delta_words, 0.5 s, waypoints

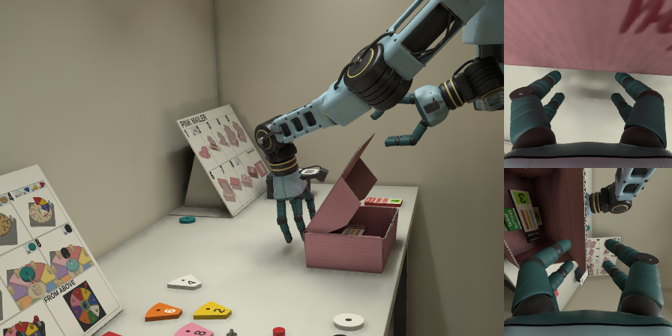R 276 188 1316, -84 45 30, -43 -89 15, 46, tips 19 -31 131, 19 31 131, -19 31 131, -19 -31 131. L 93 407 1338, 23 97 10, -30 17 -94, 74, tips 18 45 131, 19 -45 131, -19 -45 131, -19 45 131. Base. Camera 1263, -1 20 98, 100 4 0

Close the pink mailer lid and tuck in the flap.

R left 29 down 28 away 10 tipnear 1 tipright 2 close 29t500513500i500485500m500485500r500515500 L right 7 down 1 near 3 tipaway 0 open 1t500500500i500500500m500500500r500501500 B500500500
